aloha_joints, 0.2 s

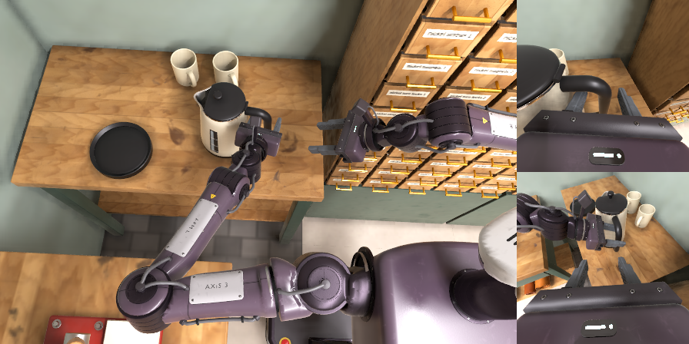R joints 92 14 -75 109 -58 -13 -70, 413 203 260, 24 72 -65, 95 -31 1, 56. L joints 100 102 -121 129 -8 -16 -99, 519 324 148, 87 -22 -44, -24 -97 0, 56. Torso joints 745. Camera 3 354 1048, 37 -1 -93, 4 -100 3
[1.752, 1.783, -2.116, 2.252, -0.134, -0.288, -1.728, 0.51, 1.602, 0.249, -1.315, 1.906, -1.011, -0.225, -1.227, 0.51, 0.745]

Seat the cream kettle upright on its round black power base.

[1.751, 1.786, -2.113, 2.251, -0.139, -0.275, -1.731, 0.15, 1.602, 0.249, -1.315, 1.906, -1.011, -0.225, -1.227, 0.51, 0.745]
